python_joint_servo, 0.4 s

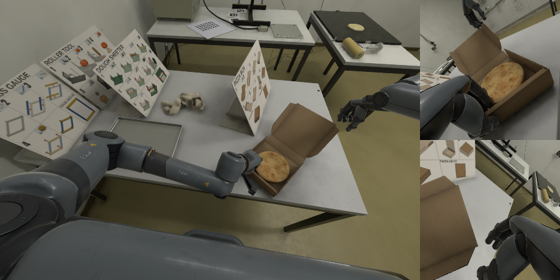R joints 72 85 -91 89 90 -42 24, 619 -461 882, -19 1 -98, 98 -3 -19, 43, tips 17 17 124, 26 76 125, 6 77 125, -15 77 121. L joints 48 33 -91 112 5 -57 73, 421 -108 757, 8 -7 -99, -77 63 -10, 6, tips 17 -35 123, 24 -57 125, 6 -57 125, -14 -60 121. Torso joints 617. Base. Camera 122 11 1361, 57 9 -82, 15 -99 0
right.servo_j([1.265, 1.485, -1.592, 1.546, 1.569, -0.739, 0.418])
right.gripper.move(0.043)
right.move_thumb(0.017, 0.017, 0.124)
right.move_index(0.026, 0.076, 0.125)
right.move_middle(0.006, 0.077, 0.125)
right.move_ring(-0.015, 0.077, 0.121)
left.servo_j([0.843, 0.573, -1.583, 1.951, 0.080, -0.996, 1.279])
left.gripper.move(0.006)
left.move_thumb(0.017, -0.035, 0.123)
left.move_index(0.024, -0.057, 0.125)
left.move_middle(0.006, -0.057, 0.125)
left.move_ring(-0.014, -0.060, 0.121)
torso.move(0.617)
base.move(0.000, 0.000, 0.000)

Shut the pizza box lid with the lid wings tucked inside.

right.servo_j([1.231, 1.481, -1.608, 1.591, 1.498, -0.693, 0.495])
left.servo_j([0.843, 0.573, -1.583, 1.952, 0.078, -0.996, 1.280])
left.gripper.move(0.000)
left.move_thumb(0.020, -0.062, 0.111)
left.move_index(0.023, -0.041, 0.117)
left.move_middle(0.006, -0.048, 0.120)
left.move_ring(-0.014, -0.056, 0.119)
